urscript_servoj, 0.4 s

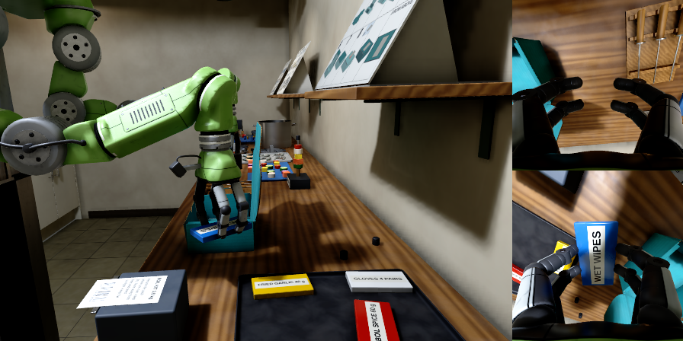R joints -8 -21 82 51 56 -143 -61, 482 -146 118, 2 -1 -100, -57 82 -2, 52, tips 19 -35 146, 18 33 146, -18 33 146, -18 -35 146. L joints 22 -17 87 44 62 -151 -59, 466 351 155, 0 0 -100, 16 99 0, 39, tips 19 28 130, 18 -28 131, -18 -28 131, -18 27 131. Torso joints 735. Base. Camera 554 -778 361, 0 98 -21, 100 -1 -3
servoj([-0.1339, -0.3717, 1.4237, 0.8933, 0.9749, -2.5014, -1.0611]) # right
rq_move(150) # right
set_thumb([0.019, -0.035, 0.146]) # right
set_index([0.018, 0.033, 0.146]) # right
set_middle([-0.018, 0.033, 0.146]) # right
set_ring([-0.018, -0.035, 0.146]) # right
servoj([0.3772, -0.3038, 1.5262, 0.7662, 1.0848, -2.6290, -1.0239]) # left
rq_move(175) # left
set_thumb([0.019, 0.028, 0.130]) # left
set_index([0.018, -0.028, 0.131]) # left
set_middle([-0.018, -0.028, 0.131]) # left
set_ring([-0.018, 0.027, 0.131]) # left
set_torso([0.735])
set_base([0.000, 0.000, 0.0000])

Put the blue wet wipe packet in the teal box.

servoj([-0.4430, -0.2982, 1.4942, 0.6950, 0.9363, -2.4310, -0.4623]) # right
rq_move(180) # right
set_thumb([0.019, -0.022, 0.143]) # right
set_index([0.018, 0.014, 0.141]) # right
set_middle([-0.018, 0.014, 0.141]) # right
set_ring([-0.018, -0.014, 0.141]) # right
servoj([0.3776, -0.3035, 1.5241, 0.7685, 1.0837, -2.6271, -1.0257]) # left
set_ring([-0.018, 0.028, 0.131]) # left
set_base([0.000, 0.000, -0.0002])
